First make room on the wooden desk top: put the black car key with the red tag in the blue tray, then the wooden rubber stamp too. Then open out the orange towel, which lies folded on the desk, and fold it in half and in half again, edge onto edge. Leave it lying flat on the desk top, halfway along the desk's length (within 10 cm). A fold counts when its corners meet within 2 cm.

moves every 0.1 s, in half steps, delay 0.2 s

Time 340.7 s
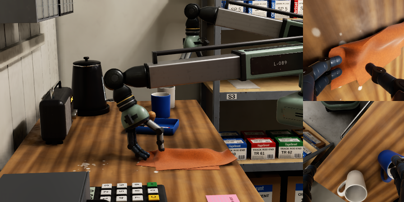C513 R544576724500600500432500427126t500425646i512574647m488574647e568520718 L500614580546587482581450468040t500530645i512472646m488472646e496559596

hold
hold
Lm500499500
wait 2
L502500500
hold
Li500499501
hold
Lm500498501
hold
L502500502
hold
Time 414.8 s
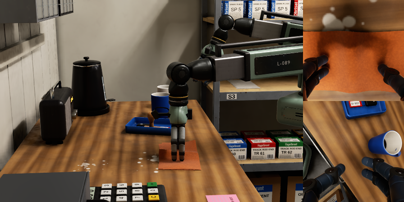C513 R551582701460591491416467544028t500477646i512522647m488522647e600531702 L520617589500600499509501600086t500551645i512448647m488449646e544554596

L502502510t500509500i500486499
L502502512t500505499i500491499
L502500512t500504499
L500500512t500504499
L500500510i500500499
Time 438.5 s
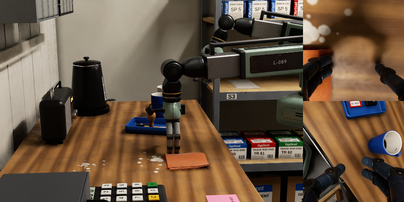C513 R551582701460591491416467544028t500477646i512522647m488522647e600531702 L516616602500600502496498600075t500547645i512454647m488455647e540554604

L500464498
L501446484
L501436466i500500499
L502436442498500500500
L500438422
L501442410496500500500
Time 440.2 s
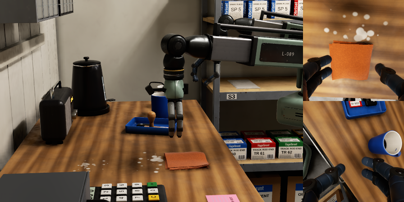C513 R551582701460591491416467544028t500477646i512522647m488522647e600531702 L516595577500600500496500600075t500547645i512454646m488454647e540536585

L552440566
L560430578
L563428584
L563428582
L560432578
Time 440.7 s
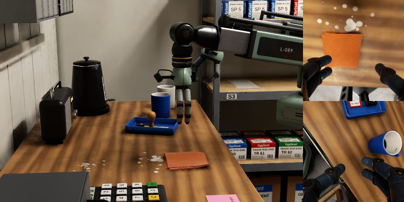C513 R551582701460591491416467544028t500477646i512522647m488522647e600531702 L524586587499600500496500600075t500547645i512454646m488454647e548529594

L552442566
L540456551
L523472531
hold
hold
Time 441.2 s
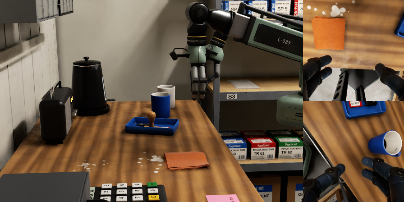C513 R551582701460591491416467544028t500477646i512522647m488522647e600531702 L535573602499600500496500600075t500547645i512454646m488454647e559520607

hold
hold
hold
hold
hold
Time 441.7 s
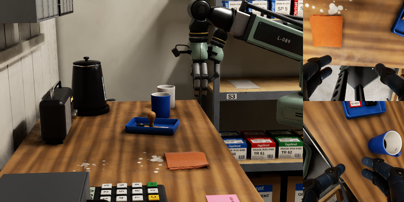C513 R551582701460591491416467544028t500477646i512522647m488522647e600531702 L536571604500600500496500600075t500547645i512454646m488454647e560518608

hold
hold
hold
hold
hold
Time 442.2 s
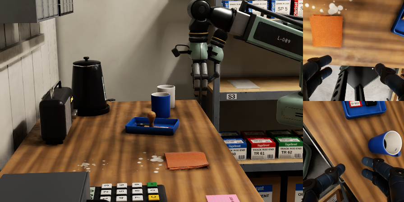C513 R551582701460591491416467544028t500477646i512522647m488522647e600531702 L536571604500600500496500600075t500547645i512454646m488454647e560518608

done
